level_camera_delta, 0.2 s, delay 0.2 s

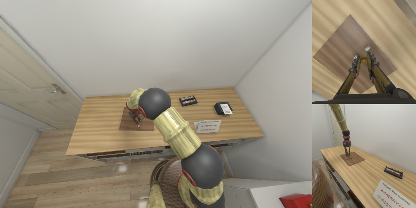R -164 900 406, 0 100 0, -66 0 -75, 19. Base. Camera 1833, 0 84 55, 100 0 0

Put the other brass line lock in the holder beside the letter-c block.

R612499550499479500494 B500500500
